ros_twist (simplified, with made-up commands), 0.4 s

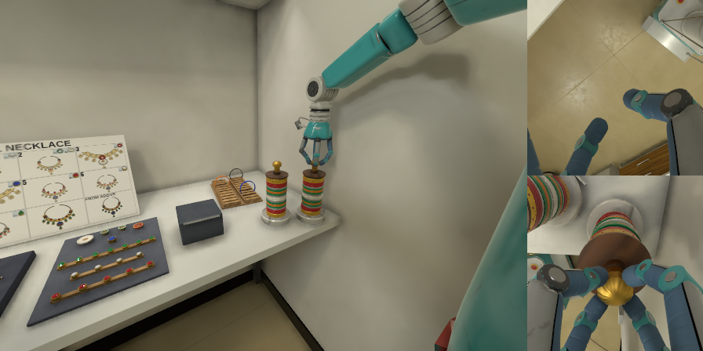R 460 -632 1002, 0 0 -100, -83 -55 0, 21, tips 0 -17 122, 17 0 121, 0 18 122, -18 0 121. L 444 284 1258, 0 0 -100, -17 -99 0, 23, tips 0 18 123, 96 0 109, 0 -18 123, -96 0 109. Base. Head -46 21. Camera 140 -66 1193, 65 -67 -35, -72 -70 0

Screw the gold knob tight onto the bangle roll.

right_twist: {linear: {x: 0.001, y: -0.001, z: 0.022}, angular: {x: 0.00, y: 0.00, z: 0.00}}
right_gripper: {position: 0.027}
right_thumb: {thumb_x: 0.000, thumb_y: -0.058, thumb_z: 0.031}
right_index: {index_x: 0.072, index_y: 0.000, index_z: 0.043}
right_middle: {middle_x: 0.000, middle_y: 0.078, middle_z: 0.045}
right_ring: {ring_x: -0.074, ring_y: 0.000, ring_z: 0.043}
left_twist: {linear: {x: 0.000, y: 0.000, z: 0.000}, angular: {x: 0.00, y: 0.00, z: 0.00}}
left_gripper: {position: 0.023}
left_thumb: {thumb_x: 0.000, thumb_y: 0.000, thumb_z: 0.000}
left_index: {index_x: 0.000, index_y: 0.000, index_z: 0.000}
left_middle: {middle_x: 0.000, middle_y: 0.000, middle_z: 0.000}
left_ring: {ring_x: 0.000, ring_y: 0.000, ring_z: 0.000}
cmd_vel: {linear: {x: 0.000, y: 0.000}, angular: {z: 0.000}}
head: {pan: 0.00, tilt: 0.00}
